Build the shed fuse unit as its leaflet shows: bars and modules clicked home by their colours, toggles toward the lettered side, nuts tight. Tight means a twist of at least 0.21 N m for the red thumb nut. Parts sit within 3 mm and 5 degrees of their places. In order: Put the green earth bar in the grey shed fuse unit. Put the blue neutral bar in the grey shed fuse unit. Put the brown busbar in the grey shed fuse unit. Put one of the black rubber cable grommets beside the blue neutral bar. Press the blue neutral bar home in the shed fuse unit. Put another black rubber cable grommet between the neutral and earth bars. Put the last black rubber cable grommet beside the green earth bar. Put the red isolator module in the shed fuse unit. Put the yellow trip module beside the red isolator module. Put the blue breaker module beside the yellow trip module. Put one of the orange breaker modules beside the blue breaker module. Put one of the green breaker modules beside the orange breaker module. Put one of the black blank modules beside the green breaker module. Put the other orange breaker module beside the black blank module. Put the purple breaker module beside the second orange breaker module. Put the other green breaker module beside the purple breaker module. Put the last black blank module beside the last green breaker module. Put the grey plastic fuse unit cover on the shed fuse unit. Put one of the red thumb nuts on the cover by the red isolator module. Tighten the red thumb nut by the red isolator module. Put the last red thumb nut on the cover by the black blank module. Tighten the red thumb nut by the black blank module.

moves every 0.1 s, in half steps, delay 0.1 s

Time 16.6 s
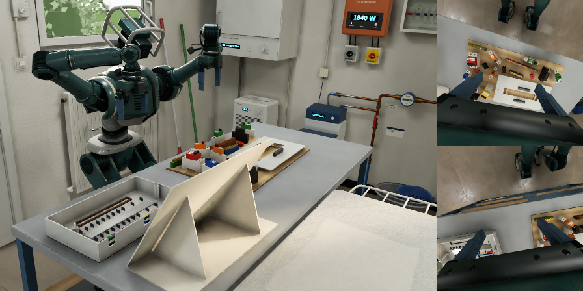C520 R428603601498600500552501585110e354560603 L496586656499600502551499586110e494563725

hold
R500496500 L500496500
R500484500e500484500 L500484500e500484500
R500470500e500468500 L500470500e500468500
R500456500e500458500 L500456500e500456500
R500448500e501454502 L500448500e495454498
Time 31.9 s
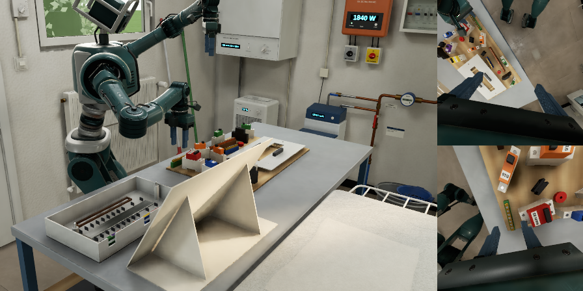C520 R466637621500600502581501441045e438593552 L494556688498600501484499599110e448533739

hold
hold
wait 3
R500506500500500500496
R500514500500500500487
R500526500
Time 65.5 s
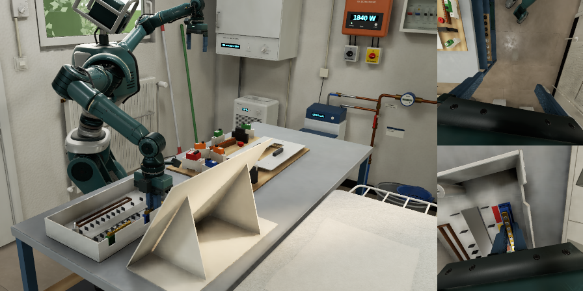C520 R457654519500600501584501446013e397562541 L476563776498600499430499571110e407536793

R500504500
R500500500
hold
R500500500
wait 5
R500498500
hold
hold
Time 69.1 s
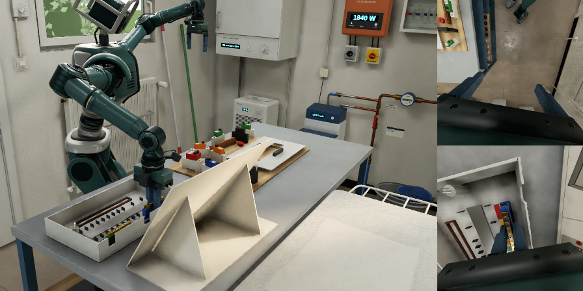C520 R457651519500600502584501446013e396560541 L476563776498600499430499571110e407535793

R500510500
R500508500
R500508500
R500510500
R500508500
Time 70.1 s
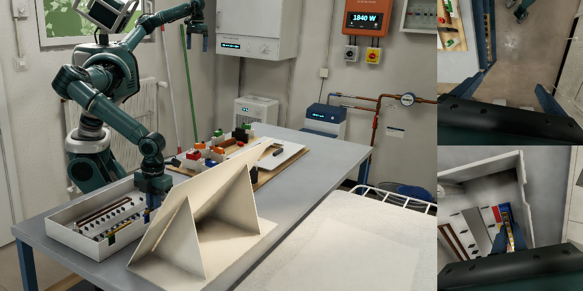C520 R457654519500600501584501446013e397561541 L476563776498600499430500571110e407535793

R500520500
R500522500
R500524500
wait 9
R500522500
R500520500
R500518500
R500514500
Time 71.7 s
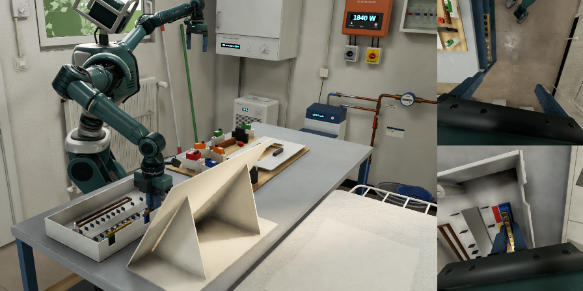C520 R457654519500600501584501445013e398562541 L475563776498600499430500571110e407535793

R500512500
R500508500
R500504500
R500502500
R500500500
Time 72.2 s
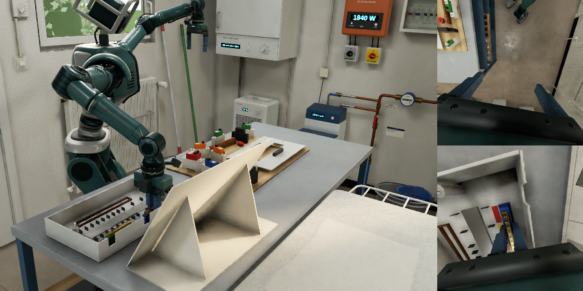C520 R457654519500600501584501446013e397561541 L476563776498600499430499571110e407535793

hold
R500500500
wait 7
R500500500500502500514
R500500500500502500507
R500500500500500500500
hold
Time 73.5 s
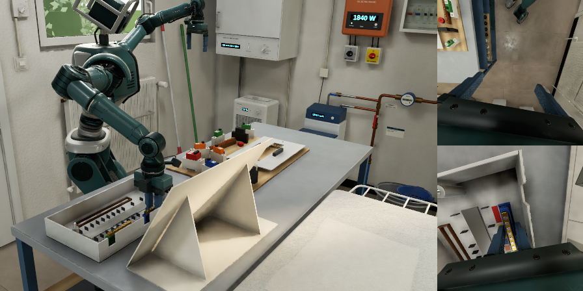C520 R457654519500600502583501445021e397561541 L476563776498600499430499571110e407535793

hold
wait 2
R500498500
R500496500
hold
R500498500
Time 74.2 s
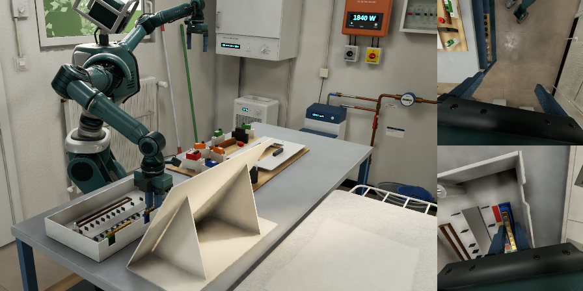C520 R457653519500600501584501445020e397561541 L476563776498600499430499571110e407535793

hold
R500500500500500500487
hold
hold
hold
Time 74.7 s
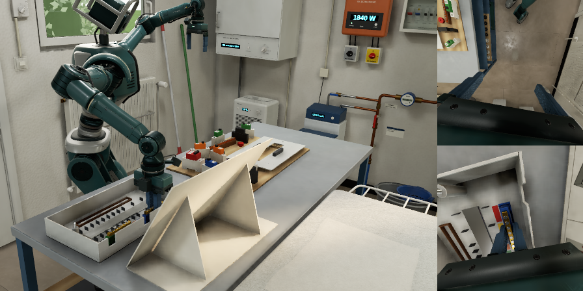C520 R457653519500600501584501445013e397561541 L476563776498600499430499571110e407535793

hold
hold
hold
hold
hold
hold
hold
R500502500
R500506500
R500508500
R500510500
R500510500
R500512500
hold
R500514500
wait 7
R500512500
R500510500
R500508500
R500506500
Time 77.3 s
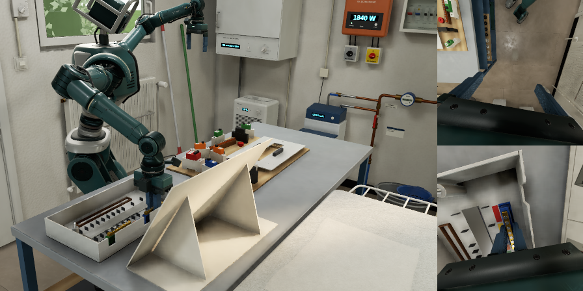C520 R457654519500600501584501445013e397561541 L476563776498600499430499571110e407535793

R500502500
R500500500
R500498500
R500496500
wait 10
R500492500
hold
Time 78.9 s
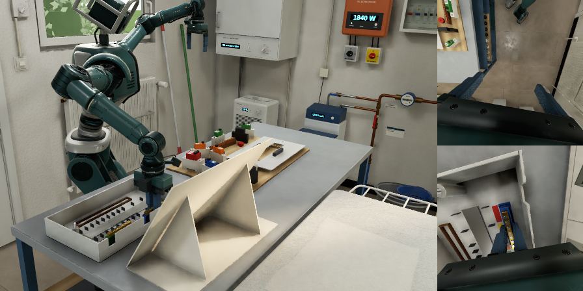C520 R457654519500600502584501445013e397561541 L476563776498600499430499571110e407535793

hold
hold
hold
R500498500
R500496500
R500490500
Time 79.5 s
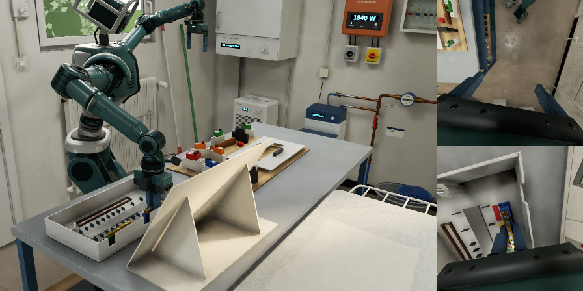C520 R457652519500600501584501445013e397560541 L476563776498600499430499571110e407535793

R501486502
R500484500
R500484500e491502499
R500488500
R500492500
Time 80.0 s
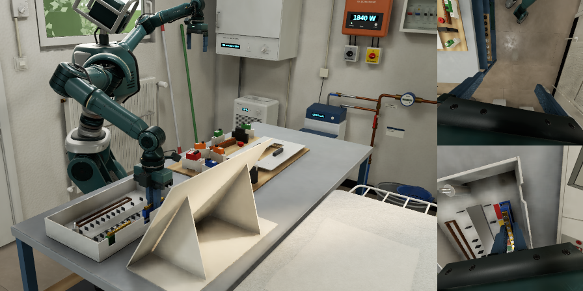C520 R457649519500600502584501445013e395560541 L476563776498600499430499572110e407535793

hold
hold
hold
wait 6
R500502500
hold
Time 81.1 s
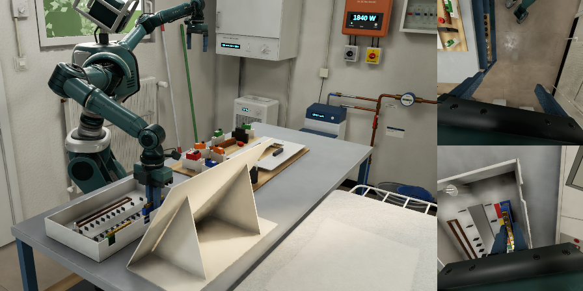C520 R457648519500600501584501445013e395560541 L476563776498600499430499571110e407535793

R500502500
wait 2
R500502500
R500504500
R500508500
R501510502
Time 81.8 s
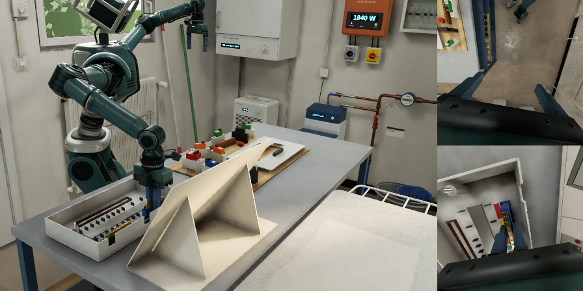C520 R457649519500600502584501445013e395560541 L476563776498600499430499571110e407535793

R501510502
R500510500
R500508500
R500508500
R500508500
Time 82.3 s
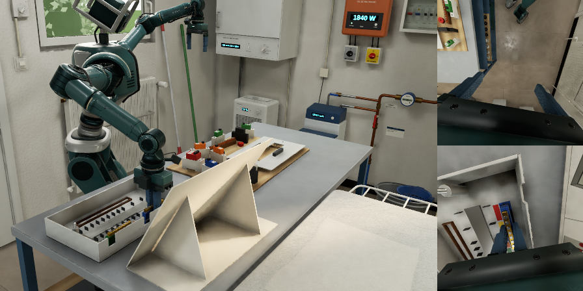C520 R457652519500600502584501445013e396561541 L476563776498600499430499571110e407535793

R500510500
R500510500
R500510500
R500510500
R500512500
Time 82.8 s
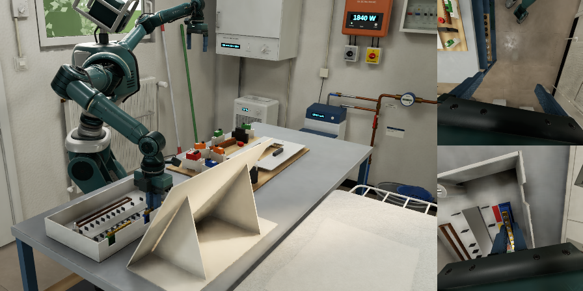C520 R457654519500600501584501445013e397561540 L476563776498600499430499571110e407535793

R500514500
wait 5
R500512500
R500508500
R500504500
R500502500
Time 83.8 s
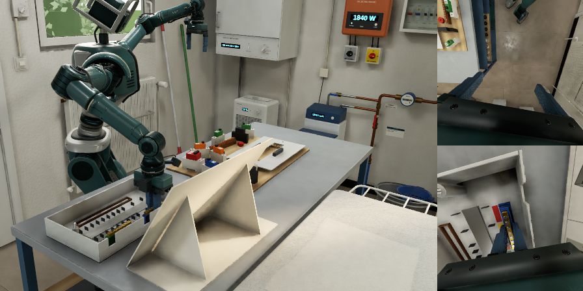C520 R457654519500600501584501445013e397561540 L476563776498600499430499571110e407535793

R500500500
R500498500
R500496500
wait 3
R500498500
R500502500
hold
hold
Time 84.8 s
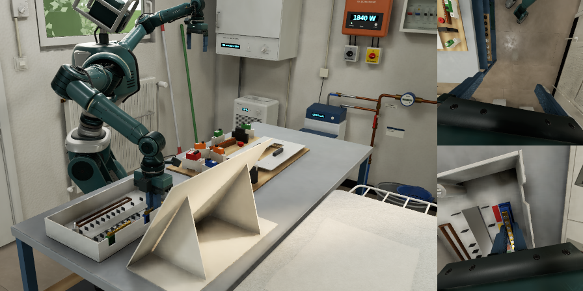C520 R457654519500600501584501445013e397561540 L476563776498600499430499572110e407535793

hold
R500502500500500500514
R500502500500500500511
hold
hold
hold
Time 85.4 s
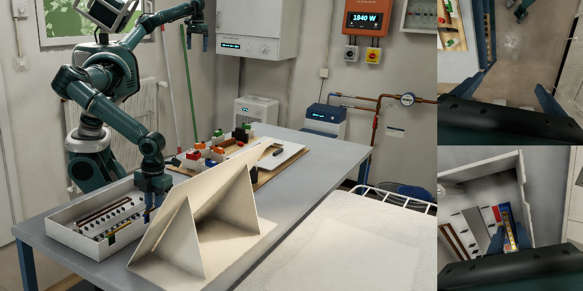C520 R457654519500600502584501445024e397561540 L476563776498600499430499571110e407535793

R500498500
hold
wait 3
R500490500
R500480500
R500462500
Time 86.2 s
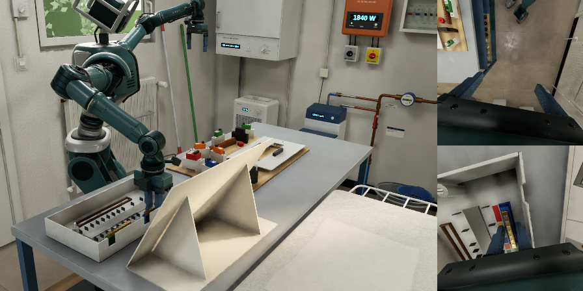C520 R457652519500600501584501445024e396560541 L476563776498600499430499571110e407535793

R501448502
R504434509
R505432519e478490504
R514442542
R521458562500502500505
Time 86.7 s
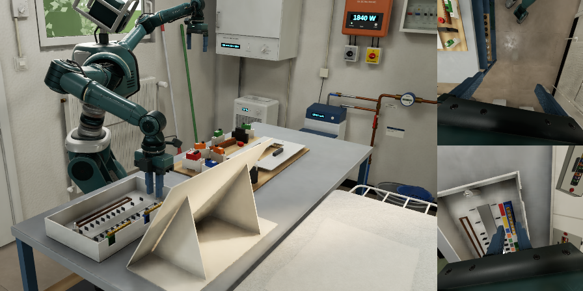C520 R458636523500600501584500445024e391557542 L476563776498600499430499571110e407535793

R529476583501502502500
R532490597501502502500
R535498604500502500500
R534500607
R536500606502502499500
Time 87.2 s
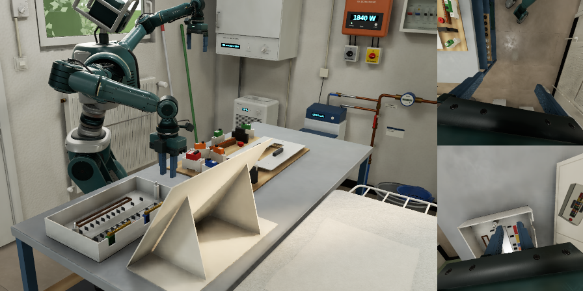C520 R467633548500600501583501444029e396558541 L476563776498600499430499571110e407535793

R535500604502504499500e549536494
R534500602
R537500604500502500505
R536500602
R537500604500502500500
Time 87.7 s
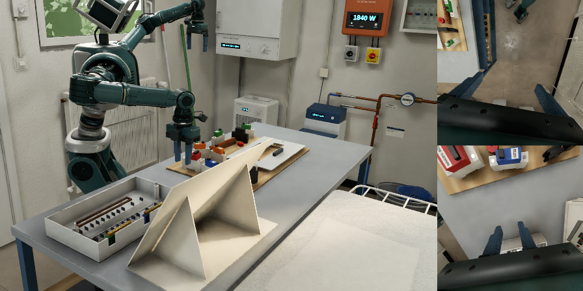C520 R476633575500600501581501442034e412569540 L476563776498600499430499571110e407535793

R537500604502502499500
R537500604502502499500
R534502602500502500500
R534502602500502500500
R533502605500502500500
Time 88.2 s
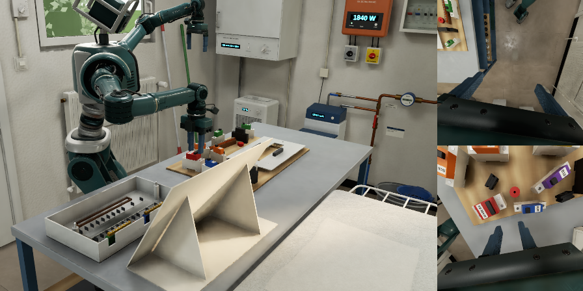C520 R485633602500600501580501440034e435583548 L476563776498600499430499571110e407535793

R533500603500502500504e587536559
R533502603500502500500
R534502602
R535502604502502499500
R533500605
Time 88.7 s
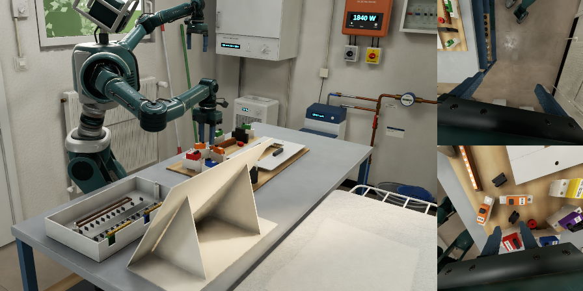C520 R494633629500600501579501439038e456592567 L476563776498600499430499571110e407535793

R536500606500502500500
R534500602500502500500
R534500602e551484585
R534502601501502497505e545478586
R529510589501504497500e533490582
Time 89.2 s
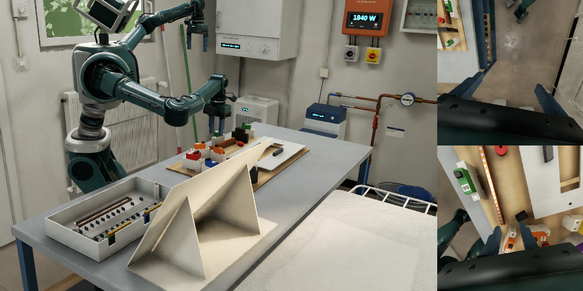C520 R503633656500600501578501437043e471591590 L476563776498600499430499571110e407535793

R526520580502502499497
R519518557
R513512534
R506504515
R501502504
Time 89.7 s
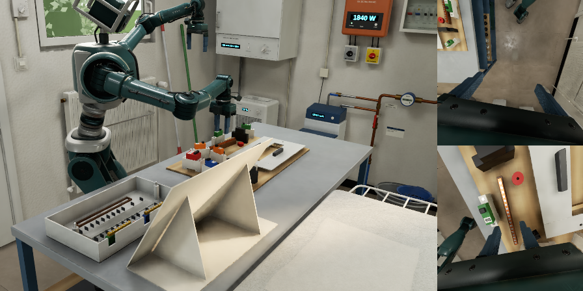C520 R508637670500600502577501437040e475592603 L476563776498600499430499571110e407535793

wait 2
R499500498500502500500
hold
R500500500
hold
R500500500500500500497
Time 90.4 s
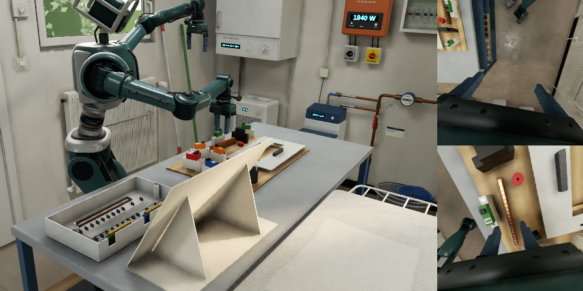C520 R508637670500600502577501436040e475592603 L476563776498600499430499571110e407535793

R500504500
R501512502500500500490
R501524502
R501534502500498500495
R501544502
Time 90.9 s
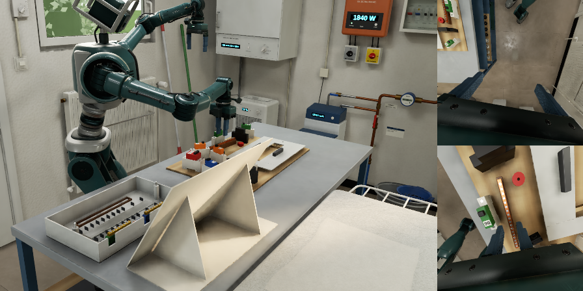C520 R508641670500600502577501436023e474594603 L476563776498600499430499571110e407535793

R501552502
R503548501
R502542499
R500528500
R500518500
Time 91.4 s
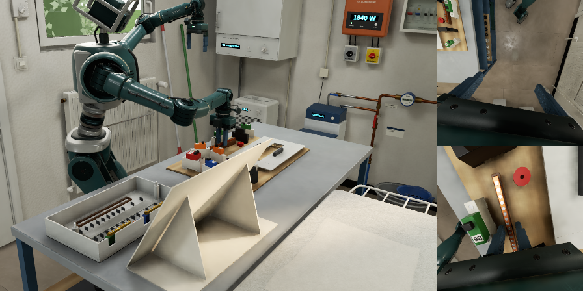C520 R508652670500600502577501437023e473598604 L476563776498600499430499571110e407535793

hold
hold
hold
R500500500500500500484
hold
hold
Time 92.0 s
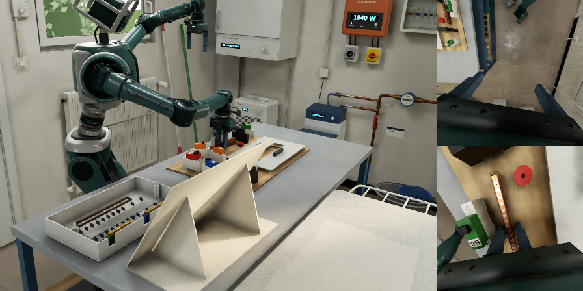C520 R508653670500600502577501437016e473599604 L476563776498600499430499571110e407535793

hold
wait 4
R500492500
R500480500
R500460500
R500444500
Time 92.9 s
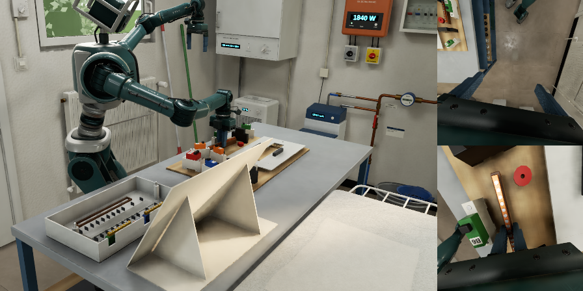C520 R508651670500600502577501437014e473597604 L476563776498600499430499571110e407535793

R500428500
R500422500
R495430491
R488442481
R476462460
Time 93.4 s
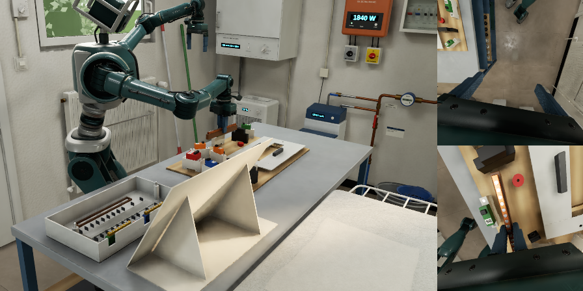C520 R507633669500600502577501437014e475590602 L476563776498600499430499571110e407535793

R465476441e486486435
R453490421500498500500e475484411
R447496411e465486402
R443500406499498503500
R441498407499498503500
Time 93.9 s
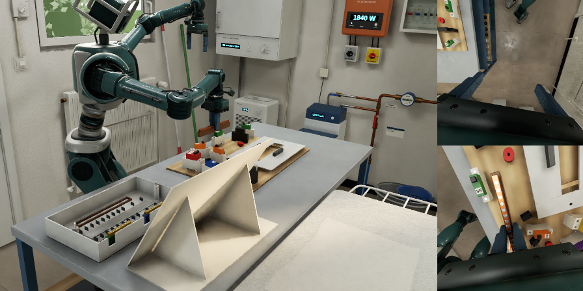C520 R497629651501600502578501437014e467587580 L476563776498600499430499571110e407535793

R442500409
R441502407498498501500
R443502406
R442502404501498502500
R441500405501498502500
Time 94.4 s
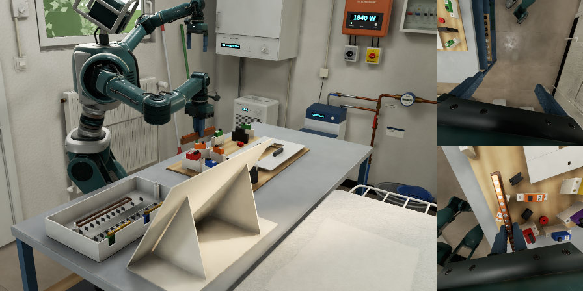C520 R482629627501600501579500439014e448584557 L476563776498600499430499571110e407535793

R441500407500498500500
R443500406
R445500405498498501500
R442500404
R443500406501498502500
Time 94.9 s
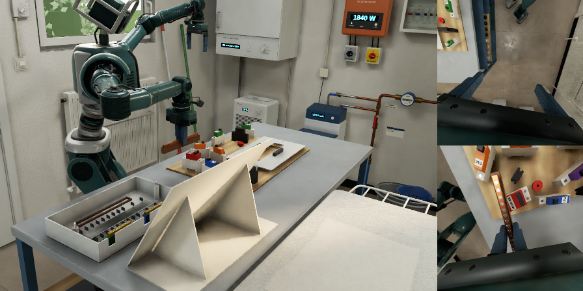C520 R467629602500600501580500440014e418573541 L476563776498600499430499571110e407535793

R443500406501498502500
R443500406500498500500
R445500405498498501500
R445498405
R446498407500498500500
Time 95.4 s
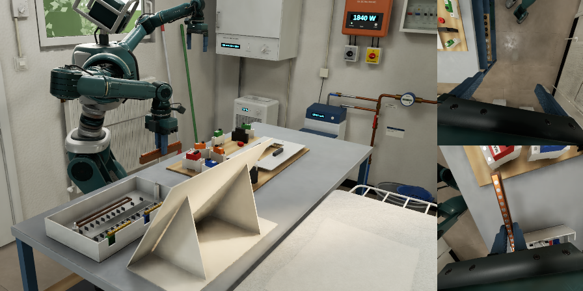C520 R452629577500600502581501442014e386558543 L476563776498600499430499571110e407535793

R443498406500498500500
R443500406
R443500406498498501500e429488533
R444498408
R444498408500498500500
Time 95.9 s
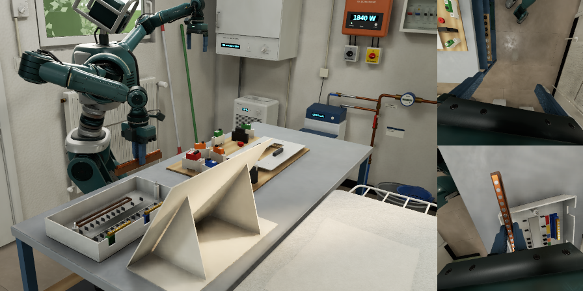C520 R437629553500600502582501443014e365553551 L476563776498600499430499572110e407535793

R443498406500498500500
R444500408
R447506417498498501500e476510511
R453514426
R466526444
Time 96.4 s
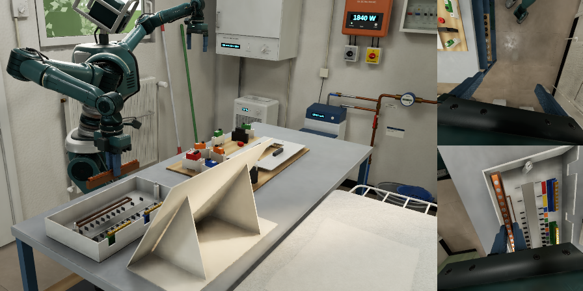C520 R423630530500600502583501444014e357554556 L476563776498600499430499572110e407535793

R478536465
R492540484
R498542494
R500544500
R500544500
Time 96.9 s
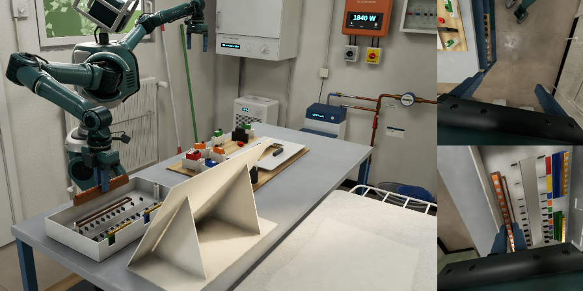C520 R419640523500600501583501444014e359556554 L476563776498600499430499571110e407535793

R500540500e508518493
R500532500
R501522502
R500512500
R500506500
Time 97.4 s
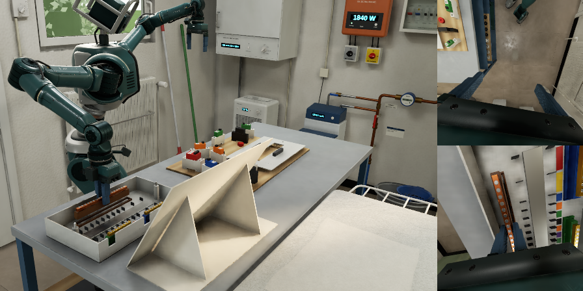C520 R419649523500600501583501444014e360559552 L476563776498600499430499572110e407535793

hold
hold
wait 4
R500500500500498500500
R502504499
R502506499
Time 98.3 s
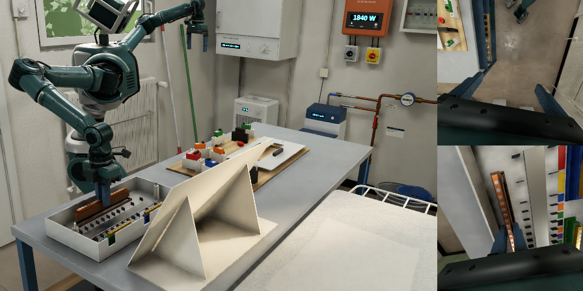C520 R419650523500600501583501445014e361560552 L476563776498600499430499571110e407535793

R502508499
R503508501
R501506502
R500508500
R500510500
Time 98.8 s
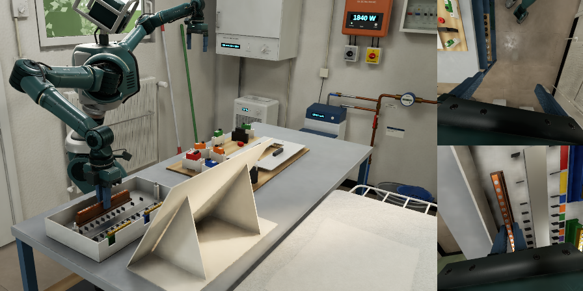C520 R419652523500600501583501445014e362560551 L476563776498600499430499571110e407535793

R500510500
R500510500
R500510500
R500512500
hold
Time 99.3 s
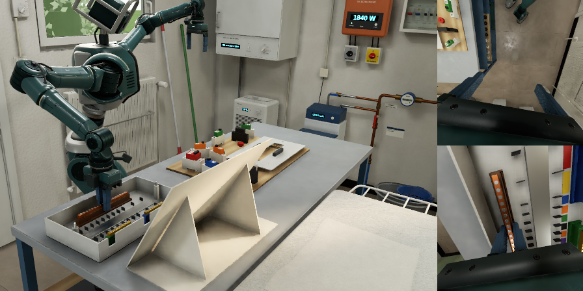C520 R419653523500600501583501445014e362561551 L476563776498600499430500572110e407535793

R500514500
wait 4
R500512500
R500508500
R500504500
R500500500
R500498500
hold
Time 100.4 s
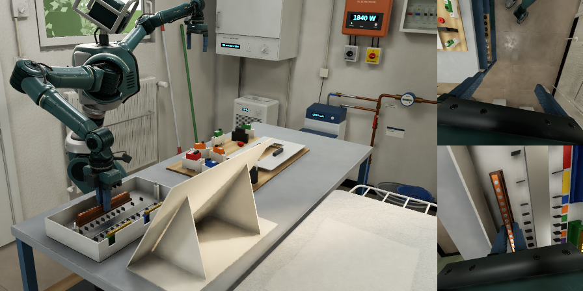C520 R419653523500600501583501445014e362561551 L476563776498600499430499571110e407535793

R500496500
hold
hold
hold
R500498500
R500500500
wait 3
R500502500500500500515
R500502500500500500510
hold
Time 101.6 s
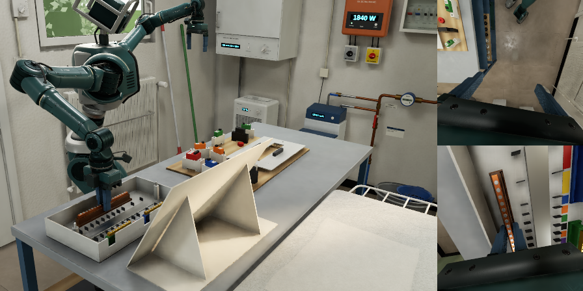C520 R419654523500600501583501445022e362561551 L476563776498600499430499571110e407535793

hold
R500496500
R500488500e494502502
R500472500e489498506
R500454500e486488509
